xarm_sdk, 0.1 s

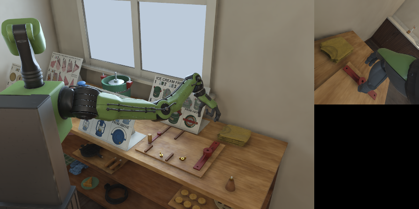R 471 -669 214, 0 9 -100, -29 -95 -9, 73, tips 15 3 124, 24 90 126, 6 90 125, -10 40 66. Base. Camera -765 -512 918, 89 8 -46, 8 -100 -2
arm.set_servo_cartesian([471.2, -668.9, 214.2, -175.0, 1.5, -16.8])
arm.set_gripper_position(642)
arm.move_thumb(14.7, 2.8, 124.4)
arm.move_index(23.8, 90.4, 125.7)
arm.move_middle(6.1, 90.4, 125.4)
arm.move_ring(-9.9, 40.4, 66.0)
base.move(0.0, 0.0, 0.0)

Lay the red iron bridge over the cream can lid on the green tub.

arm.set_servo_cartesian([448.1, -671.9, 173.2, -176.2, 2.0, -25.3])
arm.set_gripper_position(643)
arm.move_thumb(14.8, 2.8, 124.4)
arm.move_middle(6.0, 90.6, 125.4)
arm.move_ring(-9.9, 40.4, 66.1)
base.move(-0.1, 0.0, 0.0)
